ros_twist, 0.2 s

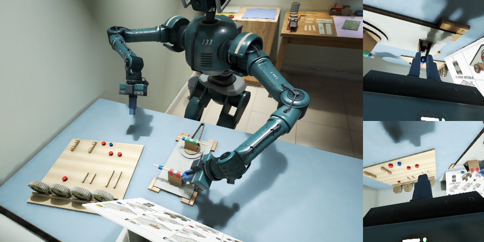R 519 -32 143, 54 35 -76, -55 84 0, 0. L 557 331 69, 25 -66 -71, 93 36 -1, 14. Base. Camera 805 630 712, -47 -55 -69, -71 70 -9

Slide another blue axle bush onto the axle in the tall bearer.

right_twist: {linear: {x: 0.089, y: 0.204, z: -0.037}, angular: {x: 0.01, y: 0.01, z: 0.06}}
right_gripper: {position: 0.001}
left_twist: {linear: {x: 0.000, y: 0.000, z: 0.000}, angular: {x: 0.00, y: 0.00, z: 0.00}}
left_gripper: {position: 0.008}
cmd_vel: {linear: {x: 0.000, y: 0.000}, angular: {z: 0.00}}
